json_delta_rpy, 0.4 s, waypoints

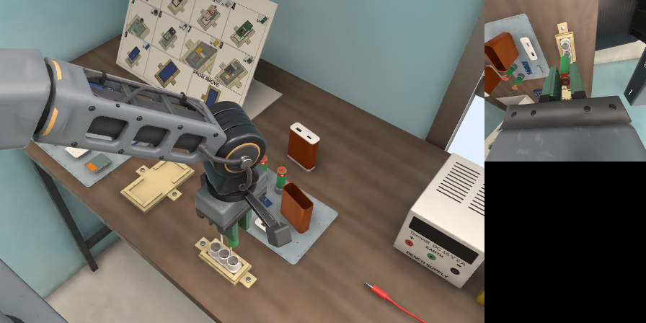R 426 -181 152, 0 0 -100, -100 7 0, 17. Camera 134 -426 732, 52 40 -75, 61 -80 -1

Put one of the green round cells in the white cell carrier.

{"arm": {"position": {"x": 1.2, "y": -1.6, "z": -48.0}, "rotation": {"roll": 0.0, "pitch": 0.1, "yaw": 0.0}, "grip": 0.12}}
